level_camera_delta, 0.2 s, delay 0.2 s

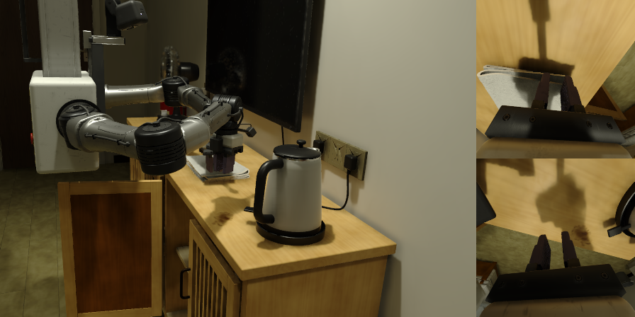R -22 392 1221, 0 100 0, 79 0 -62, 23. L -56 449 1397, 0 100 0, -93 0 -37, 22. Base. Camera 1285, 1 28 96, 100 -5 0

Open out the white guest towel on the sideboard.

R500500500 L503517499500500500500
